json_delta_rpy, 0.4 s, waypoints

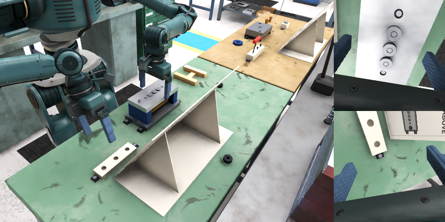R 423 -223 146, 35 0 -94, 94 -1 35, 104. L 369 89 105, 0 0 -100, -100 1 0, 106. Base. Camera 858 -526 644, -44 64 -63, 80 60 5

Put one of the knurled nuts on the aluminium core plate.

{"right": {"position": {"x": 0.3, "y": 0.1, "z": 0.3}}, "left": {"position": {"x": 12.0, "y": 34.1, "z": 42.8}, "rotation": {"roll": 0.0, "pitch": -0.1, "yaw": 8.4}, "grip": 0.58}}
